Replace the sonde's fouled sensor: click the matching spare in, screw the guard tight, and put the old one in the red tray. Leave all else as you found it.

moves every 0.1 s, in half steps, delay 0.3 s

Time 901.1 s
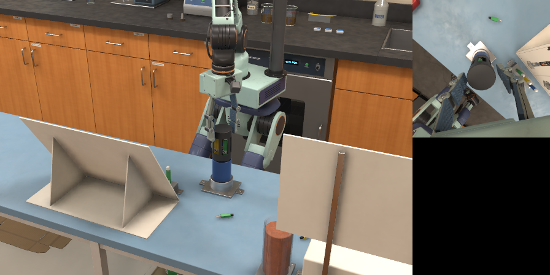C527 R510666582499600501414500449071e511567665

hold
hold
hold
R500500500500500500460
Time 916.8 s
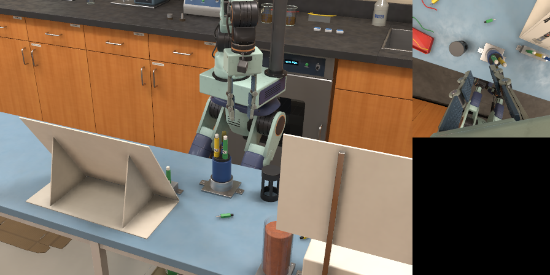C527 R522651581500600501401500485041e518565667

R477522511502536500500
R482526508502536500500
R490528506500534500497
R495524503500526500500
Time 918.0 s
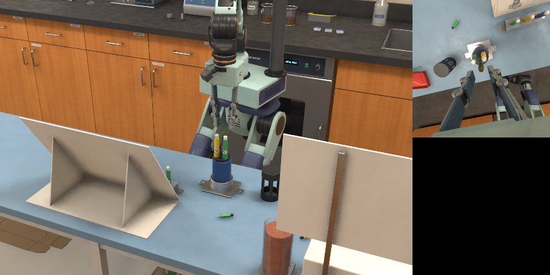C527 R511660585501600501409500540033e517563669

R500512500500500500497
R500512500
R500512500
R500512500
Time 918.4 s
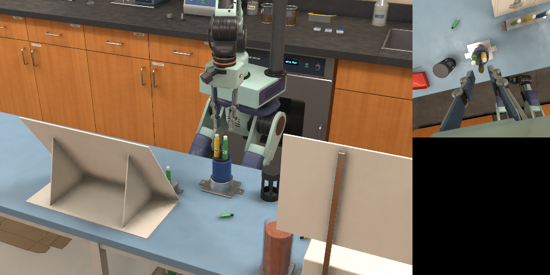C527 R511662585501600501408500540033e517564669

R500512500
R502510500
R502510500
R500512500500500500497
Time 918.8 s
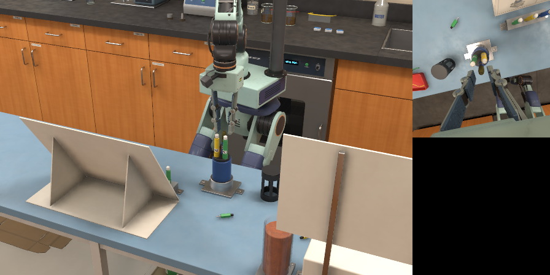C527 R511665585501600501409500540030e517564668

R498512500
R498512501
R500510502
R500510500
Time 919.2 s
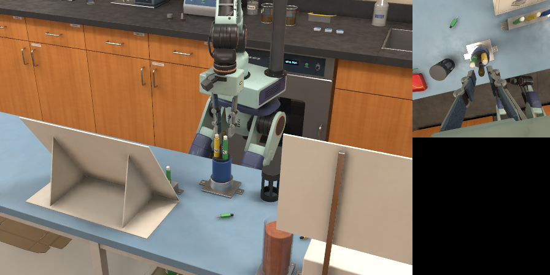C527 R511667585501600501409500540027e516565667

R500512500
R500512500
R500512500
R500512500
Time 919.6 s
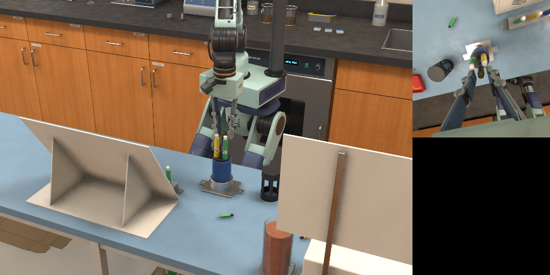C527 R511670586501600501409500540027e516565666

hold
hold
hold
R500500498500500500473
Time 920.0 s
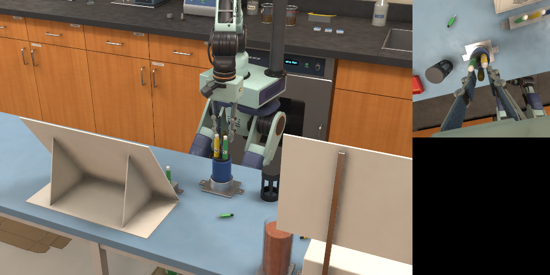C527 R511672586501600501409500540027e516566665

hold
hold
hold
hold
hold
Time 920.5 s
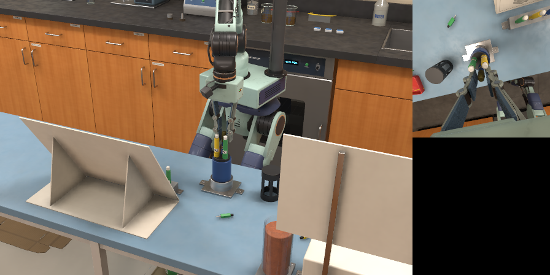C527 R511672585501600501409500540015e516566665

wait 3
R500496500
R500492500
R500488500
R500484500
R500488500
